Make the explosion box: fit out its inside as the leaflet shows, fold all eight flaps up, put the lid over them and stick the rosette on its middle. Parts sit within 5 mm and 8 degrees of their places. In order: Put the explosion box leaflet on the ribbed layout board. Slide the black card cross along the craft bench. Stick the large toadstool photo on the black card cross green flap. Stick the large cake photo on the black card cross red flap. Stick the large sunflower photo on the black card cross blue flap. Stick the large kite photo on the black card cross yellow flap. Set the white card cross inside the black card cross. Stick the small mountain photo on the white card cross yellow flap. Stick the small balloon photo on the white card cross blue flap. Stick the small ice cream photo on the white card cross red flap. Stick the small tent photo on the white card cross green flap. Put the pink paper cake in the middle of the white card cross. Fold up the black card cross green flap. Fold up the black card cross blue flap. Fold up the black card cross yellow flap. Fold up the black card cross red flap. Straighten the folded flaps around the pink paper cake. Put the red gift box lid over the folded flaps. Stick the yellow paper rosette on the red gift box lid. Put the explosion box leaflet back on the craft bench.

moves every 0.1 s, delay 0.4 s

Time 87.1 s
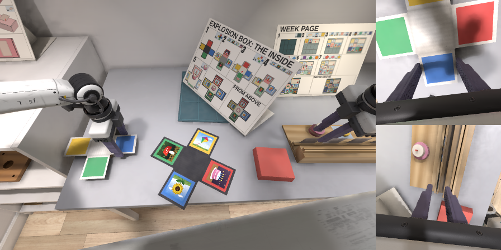C554 R610616322500599514500514401028e638533244 L440635323500600500495500600079e392537273 E490554

L500493501
L501487500500501500500
L506481497500509500500
L513479493500518500500
L523482489500526500500e505487504
L530488484500531500500
L532493483500533501500
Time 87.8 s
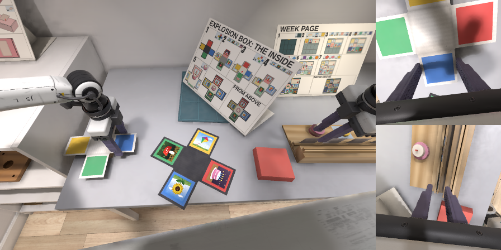C554 R610616322500599514500514401028e638533244 L440632323500600500495500600079e392536273 E490554

L532495483499533500500
L531497482499532500500
L531499481500532500500
L533501481500532500500
